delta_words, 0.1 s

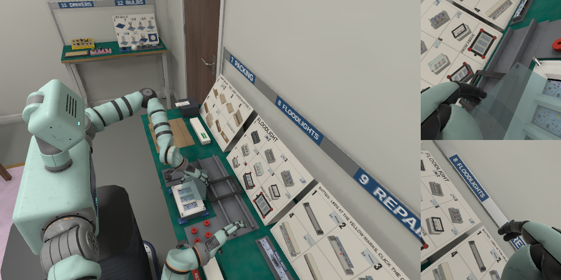R 105 752 347, 71 65 28, 53 -75 40, 81, tips 13 -27 94, 18 105 94, 3 106 95. L -41 852 644, 2 100 3, -100 1 3, 81, tips 12 20 98, 18 -98 99, 3 -99 100. Base. Camera 920, 3 67 74, 100 -4 0

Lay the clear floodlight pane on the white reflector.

R right 0t500500500i500500500m500500500 L left 10 up 1 near 20 ccw 9t499497501i499507503m500504501 B500500500
